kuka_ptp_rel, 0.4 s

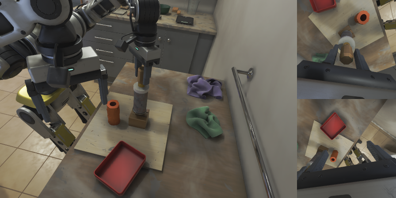R joints 141 60 -111 96 -63 110 78, 386 -329 297, 0 0 -100, -67 -74 0, 110. L joints 126 -9 -113 57 -45 89 106, 456 -80 239, 0 0 -100, -74 67 -1, 45. Torso joints 380. Base. Camera 594 -552 572, -17 73 -66, 95 29 8

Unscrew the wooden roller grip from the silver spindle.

L: PTP_REL {A1 -3.90, A2 1.45, A3 7.17, A4 0.13, A5 -7.53, A6 3.14, A7 -44.22}
